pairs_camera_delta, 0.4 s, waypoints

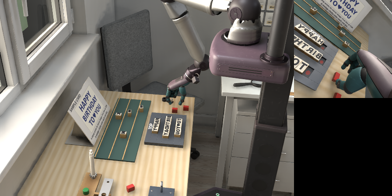R 132 21 1784, 0 86 51, -99 -6 11, 17, tips 15 24 124, 15 70 125, 7 43 74, -10 41 66, -21 39 59. Base. Camera 986, 0 -86 -51

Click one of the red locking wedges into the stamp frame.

position x=-1 y=+26 z=+24 rotation rx=+0.1 ry=+0.0 rz=-0.1 grip=+1 thumb thumb_x=+0 thumb_y=+0 thumb_z=+0 index index_x=+0 index_y=+0 index_z=+0 middle middle_x=+0 middle_y=+0 middle_z=+0 ring ring_x=+0 ring_y=+0 ring_z=-1 little little_x=+1 little_y=+0 little_z=+0 | base forward=+0 left=+0 turn_left=+0.0
